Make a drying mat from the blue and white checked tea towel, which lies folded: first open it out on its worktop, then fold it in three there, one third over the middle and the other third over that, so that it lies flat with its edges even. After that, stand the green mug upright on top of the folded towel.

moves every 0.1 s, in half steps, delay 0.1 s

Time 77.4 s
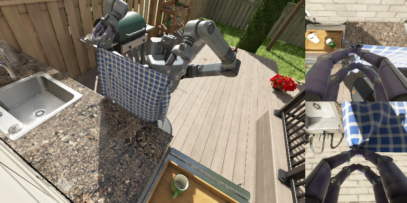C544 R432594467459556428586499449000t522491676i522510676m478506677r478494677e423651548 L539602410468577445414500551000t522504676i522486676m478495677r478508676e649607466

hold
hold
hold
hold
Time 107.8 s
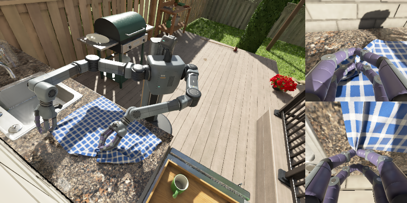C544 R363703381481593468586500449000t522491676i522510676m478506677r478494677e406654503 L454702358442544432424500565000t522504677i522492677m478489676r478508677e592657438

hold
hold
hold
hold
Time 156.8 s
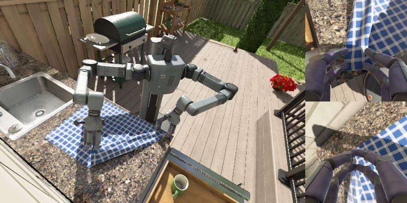C544 R441690350495582443449547572000t522495676i522508677m478507676r478490678e406652485 L544706395454582467442500581040t522530676i522471676m478470676r478530676e669655463

R493526508
hold
hold
Lm500498500
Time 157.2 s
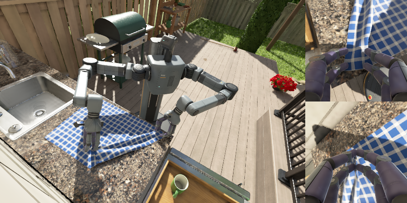C544 R439695352495582443449547572000t522495676i522508677m478507676r478490678e406652488 L544706395454582467442500581040t522530676i522471676m478470676r478530676e669655463

hold
hold
hold
hold
hold
hold
Lr500499500
Lm500499501
hold
hold
hold
hold
Lr500501500
hold
hold
hold
hold
hold
hold
hold
hold
hold
hold
Lm500499500
hold
hold
hold
hold
hold
hold
hold
Lr500499500
hold
hold
hold
hold
hold
hold
Lr500501501
hold
hold
hold
Lr500501500
hold
hold
hold
hold
Lr500501500
hold
hold
Lm500499501
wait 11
Lm500498500
hold
hold
hold
hold
hold
hold
Lm500499500
hold
Lr500500501
hold
hold
Lm500500501
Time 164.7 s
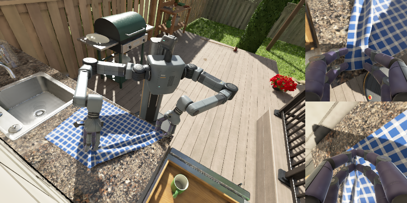C544 R439695351495582443449547572000t522495676i522508677m478507676r478490678e406652488 L544706395454582467442500581040t522530676i522471676m478470676r478530676e669655463

Lm500501500
Lr500501500
hold
hold
hold
hold
hold
hold
hold
hold
Lr500500499
Lm500500501
hold
Lr500500501
Lr500500501
hold
hold
hold
Lm500499500
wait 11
Lm500499500
hold
hold
hold
Lr500501499
hold
hold
L500502500r500500501
hold
hold
hold
R500502500t500523487i500465479m500465479r500539476 L500504496500486500500
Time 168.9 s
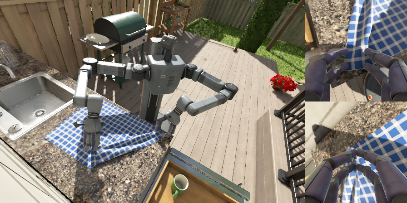C544 R439695351495582443449547572000t522495676i522508677m478507676r478490678e406652488 L544706395454582467442500581040t522530676i522471676m478470676r478530676e669655463

R499506498t500510493i500480488m500480488r500523486 L500504491500472500500
R499508498t500488498i500508497m500508497r500495495 L499504489500468500500
R500508500t500473500i500524499m500526500r500477498 L498504487500468500500
R502506499i500527501m500529501r500474499 L498504487499468498500m500498501
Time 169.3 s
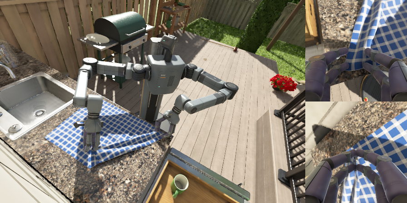C544 R439696351495582443449547572000t522492674i522507675m478508674r478489676e406652488 L544706393459582460430499571040t522530676i522471676m478471675r478529676e668652462

R502506499t500483501m500521502r500480501 L501504488497470499500
R500508500m500507500r500493500 L500504491498480501500
R500508500
R502506499 Lm500497501
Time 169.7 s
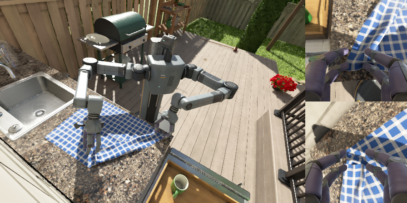C544 R439698351495582443449547572048t522466676i522534676m478535676r478465676e406652488 L544706391468582453417500555040t522530676i522471676m478471676r478529676e664649459

R500500500 L501502497
R493476504 L501488497
R488450506e498508505 L501470497
R487438509 L500458500m500499500
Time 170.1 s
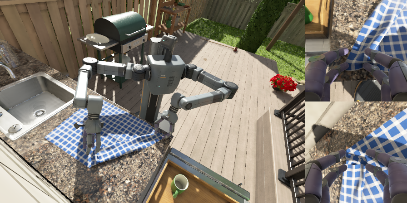C544 R439696352495582443449547572050t522465676i522534676m478535676r478465676e406651489 L544705391469582453416500555040t522530676i522471676m478470676r478530676e664648459

R488442508 L501462502m500501500
R491466505 L500478500
L501492497
hold
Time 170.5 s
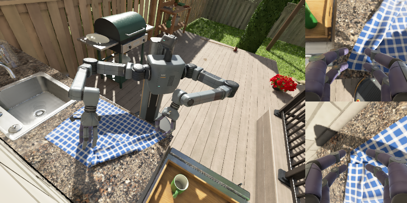C544 R436685353495582443449547572050t522465676i522534676m478535676r478465676e406652489 L544698391468582452416500555040t522530676i522471676m478469676r478530676e664645459

L500500500
hold
hold
hold
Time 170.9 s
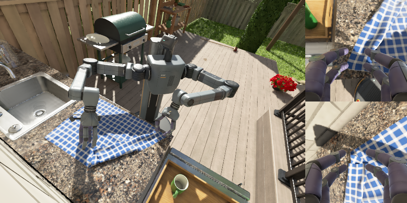C544 R436685353495582443449547572050t522465676i522534676m478535676r478465676e406652489 L544698391468582452416500555040t522530676i522471676m478470676r478530676e664645459

L498500501
hold
L501500502
hold
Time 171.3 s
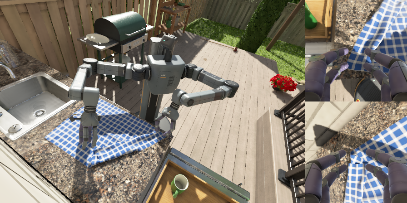C544 R436685353495582443449547572050t522465676i522534676m478535676r478465676e406652489 L544698391468582452416500555040t522530676i522471676m478470676r478530676e664645459

hold
R501498502 L500498500
R501490502e501492502 L500490500e495486498
R500480500e500480500 L500480500e497476499
R500472500e500470500 L501472502e500470500
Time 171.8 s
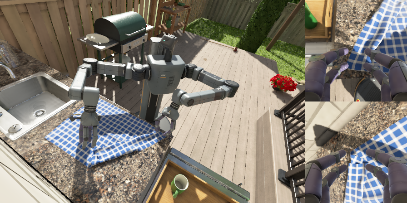C544 R436683353495582443449547572050t522465676i522534676m478535676r478465676e406650489 L544696391468582452416500555040t522530676i522471676m478470676r478530676e664643459

R500464500e500464500 L501466502e500464500
R501458502e500456500 L500458500e497458499
R500450500e500454500 L500450500e497454499
R500444500e501456497 L500442500e498452501
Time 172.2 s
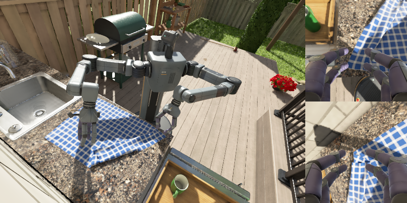C544 R436675353495582443449547572050t522465676i522534676m478535676r478465676e406641489 L544688391468582452416500555040t522530676i522471676m478470676r478530676e664633459

R502454499e499464498 L502454499e500460500
R501460502e500464500 L501462502e499462498
R500456500e501458502 L500460500e499458498
R500458500e501454502 L500458500e499456498
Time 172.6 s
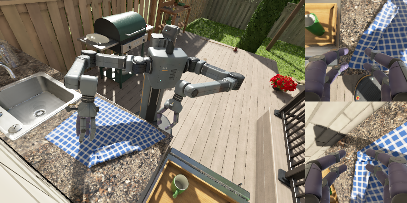C544 R436666353495582443449547572050t522465676i522534676m478535676r478465676e406635489 L544679391468582452416500555040t522530676i522471676m478470676r478530676e664627460

R500458500e500454500 L501458502e499456498
R500456500e500456500 L501456502e500456500
R500452500e500456500 L502452499e500454500
R501454502e500456500 L500454500e499454498
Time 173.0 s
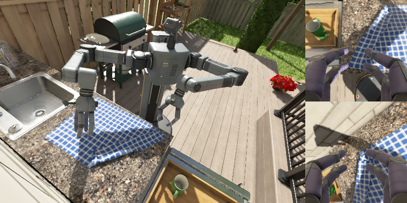C544 R436656353495582443449547572050t522465676i522534676m478535676r478465676e406625489 L544669391468582452416500555040t522530676i522471676m478470676r478530676e664617459

R501456502e500456500 L500456500e499456498
R500456500e500454500 L500458500e499456498
R500454500e500454500 L500454500e500456500
R500456500e500456500 L500456500e500456500
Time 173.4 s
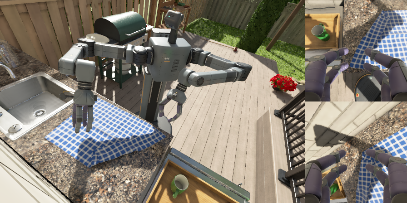C544 R436646353495582443449547572050t522465676i522534676m478535676r478465676e406615489 L544659391468582452416500555040t522530676i522471676m478470676r478530676e664607459

R500456500e500456500 L501456502e500456500
R500456500e500456500 L501456502e500456500
R503456501e500456500 L500456500e499456498
R503456501e500456500 L500456500e499456498
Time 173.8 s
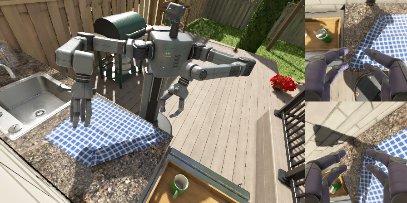C544 R436636353495582443449547572050t522465676i522534676m478535676r478465676e406605489 L544649391468582452416500555040t522530676i522471676m478470676r478530676e664597460

R500456500e501454502 L502456499e500456500
R500460500e501456502 L502462499e500458500
R500468500e499460503 L501468502e499462498
R500478500e499468503 L501478502e500472500
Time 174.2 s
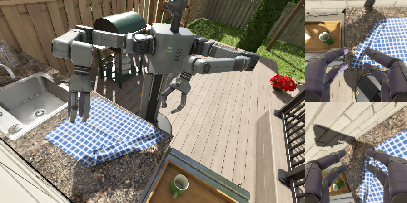C544 R436626353495582443449547572050t522465676i522534676m478535676r478465676e406595489 L544639391468582452416500555040t522530676i522471676m478470676r478530676e664587460

R500486500e499482503 L500488500e500486500
hold
hold
hold
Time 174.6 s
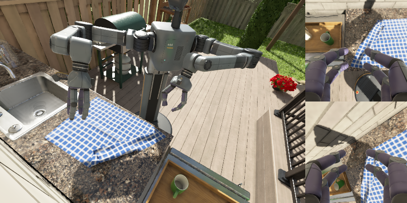C544 R436623353495582443449547572050t522465676i522534676m478535676r478465676e406590489 L544636391468582452416500555040t522530676i522471676m478470676r478530676e664583459

hold
R491526534504510495500 L499514503506488499500t500502501i500497500m500498500r500502500
R479554565510518493500 L499532503512476501500t500505501i500495500m500496500r500505500
R472564577512520492500 L496540505514472502500t500505500
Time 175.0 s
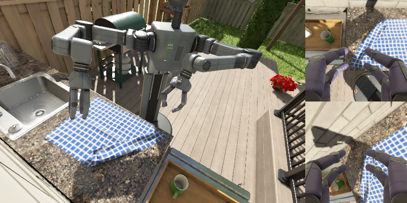C544 R435628358494583445453546576050t522465676i522534676m478535676r478465676e406590492 L544639391471584453413498550043t522531676i522469676m478469676r478531676e663583459

R474564576512522492500e503494566 L496540505514472502500
R474564576512522492500e507494557 L498540501513472500500
R475562574512520494500e508492559 L500540500513470500500
R477562573514520493500e510490549 L499538503514470502500
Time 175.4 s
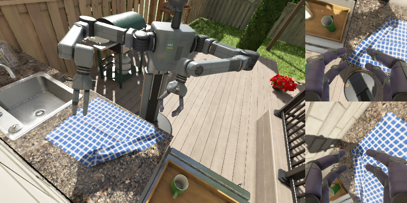C544 R428642375491588453469542585050t522465676i522534676m478535676r478465676e406588506 L543648391480588457405493529050t522535676i522466676m478466676r478535676e658585454

R475564574513520491500e511490553 L497540504514472502500
R473564575512522492500e513492552 L496540502513472500500
R473562575512522492500 L498538501513472500500
R475562574513520491500 L498538501514472502500
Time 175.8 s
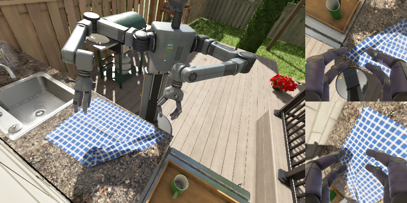C544 R422658394489593464489535593050t522465676i522534676m478535676r478465676e410585521 L543658392489593465401490503050t522535676i522466676m478466676r478535676e650588449

R478564575514520493500 L499540503514472502500
R477564573512520494500e515492537 L498540501512472501500
R475562574512522492500e516494539 L500540500512472501500
R479560578512522492500e517490534 L498544501514472502500
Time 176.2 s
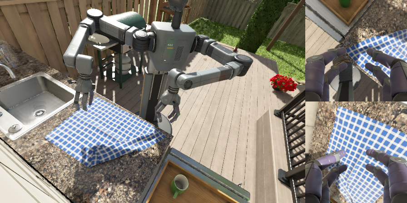C544 R417671409490596473503527596050t522465676i522534676m478535676r478465676e413583528 L543666392495596472402490483050t522535676i522466676m478466676r478535676e646591447

R485556580512520492500e518490536 L498546501514472502500
R494552584513520491500e519490533 L498550501514472502500
R502546587513522491500e522488538 L498554501514472502500
R506544589512522494500e525486539 L498558501513472503500
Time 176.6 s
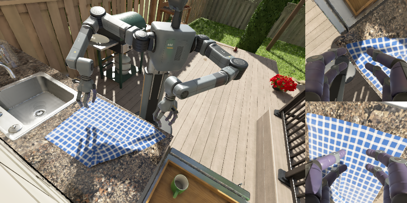C544 R415684428493598484521518596050t522465676i522534676m478535676r478465676e417581536 L543678393499598482408492461050t522535676i522466676m478466676r478535676e642596444

R508544590512520494500e525478536 L498558501512470501500
R511542591513520491500e523450513 L498558501514470502500
R511542591513522491500e519420488 L497558499514472502500
R508544590512522492500e516412474 L499560498513472503500
